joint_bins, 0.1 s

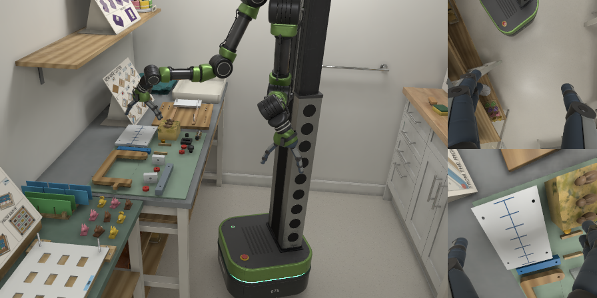R joints -7 18 75 -25 -64 -137, 629 -194 109, -4 2 -100, -86 51 4, 126, tips 0 -95 132, 12 94 134, -12 94 133. L joints 65 -18 125 -38 -98 -113, 137 487 168, 0 -6 -100, -78 62 -4, 126, tips 0 75 145, 12 -74 147, -12 -74 147. Torso joints 816. Base. Camera 677 1798 949, -20 -86 -46, -98 22 3

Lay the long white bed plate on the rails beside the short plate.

127 133 114 132 140 123 255 128 128 128 128 128 128 128 128 128 128 128 128 128 128 128 255 128 128 128 128 128 128 128 128 128 128 128 128 128
